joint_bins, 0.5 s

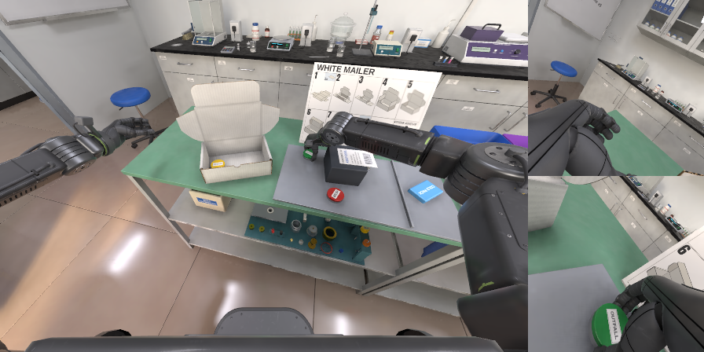R joints 88 40 -99 82 65 -49 44, 650 -179 820, 0 1 -100, 98 18 0, 44, tips 13 11 104, 18 68 106, 3 67 105, -11 62 102, -23 63 92. L joints 85 81 -94 101 38 -8 131, 611 363 967, 59 -75 -29, -79 -62 2, 53, tips 13 -6 104, 18 -72 105, 3 -72 105, -10 -72 102, -23 -74 92. Torso joints 605. Base. Head 0 48. Camera 132 1 1273, 67 0 -75, 0 -100 0

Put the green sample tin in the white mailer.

144 132 137 138 141 108 123 89 128 129 127 128 125 127 128 126 127 128 125 128 128 126 128 128 128 128 128 128 128 128 167 128 128 128 128 128 128 128 128 128 128 128 128 128 128 128 128 128 128 128 128 128
